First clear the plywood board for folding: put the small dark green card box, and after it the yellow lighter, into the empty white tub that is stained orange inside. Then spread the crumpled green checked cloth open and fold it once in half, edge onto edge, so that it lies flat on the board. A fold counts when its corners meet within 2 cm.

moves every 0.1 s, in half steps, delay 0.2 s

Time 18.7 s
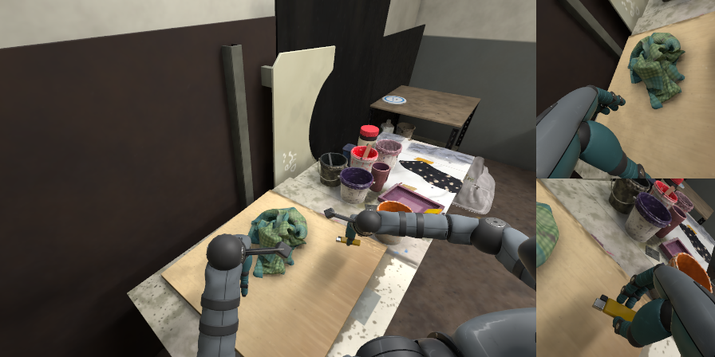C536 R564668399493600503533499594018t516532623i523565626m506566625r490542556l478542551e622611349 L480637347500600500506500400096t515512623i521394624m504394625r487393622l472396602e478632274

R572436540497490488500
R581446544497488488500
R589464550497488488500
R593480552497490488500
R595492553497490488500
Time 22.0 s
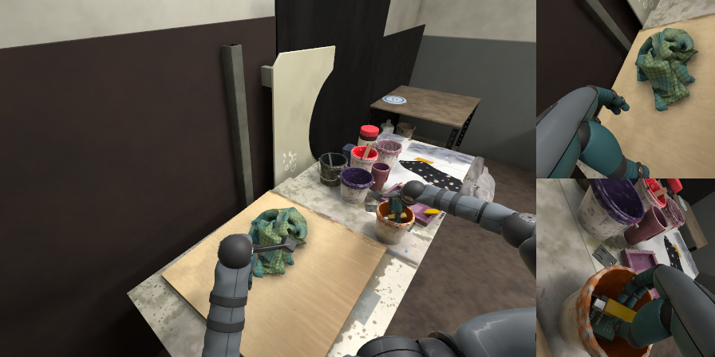C536 R612671428517599498514500599021t515530624i523567625m506567625r490541556l478542551e638610349 L481642353499600502524502403075t515500625i524411626m506407625r490460566l479461560e478631275

R502466496t500494500r500499502l500499504 L512534542507460503500t500488500i500512500m500512500
R502436496t500494501m500502500r500499506l500499503 L510534542507460503500t500489500i500512500m500512500
R501414487l501499506 L510534542505460502500t500490500i500511500m500512500
R498410475500500504500l501499504e530462496 L510534542505458502500t500491500i500506500m500511500
R497430462504498521500t500499500r500500502l501499504e566482485 L512534542505460502500t500491500i500504500m500505500
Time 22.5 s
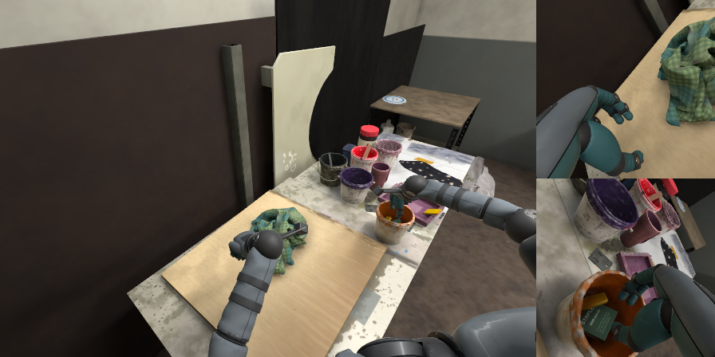C536 R612659427517599498514500599034t515523624i523572625m506572625r490540562l478540555e641603349 L483652367494600505561508421035t515480625i524431626m506428625r490460566l479461560e477629285

R497456446508496541500r500500502e595498472 L514536543505460504500t500496500m500503500
R497476431509496550500r500500502 L514534543505460504500
R493486422508496552500r500500502 L512534542507460505500t500495499i500504499m500504499r500500499l500500499
R490490419508496552500r500500502 L510536542507460505500t500498500i500500499m500501500r500499500l500499500
R490490419508496552500 L510536542505460502500i500499500l501500500
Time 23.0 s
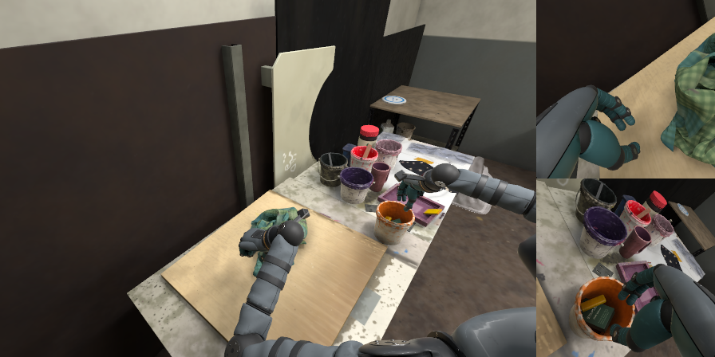C536 R610647415487599504511497599035t515522624i523572625m506572625r490540565l479539559e666603340 L486661378489599506584513448023t515473625i524435626m506435625r490460566l479461560e489639304

R491492422508494552500 L509542539505464502500l500500501
R489492425509494550500 L506548536505468504500
R491494437506496542500 L502548529503476503500
R492496453502498529500 L500540520504484502500r500501500
R494498473502498516500 L500524509502492501500
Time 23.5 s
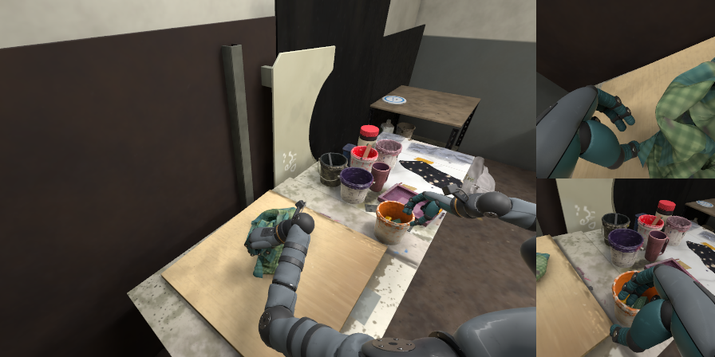C536 R605644395444582511509493599035t515522624i523572625m506572625r490540566l479539559e685609322 L487673390484599506596517480021t515471625i524435625m506436625r490459566l478461560e504643318

L500508500
hold
hold
hold
hold
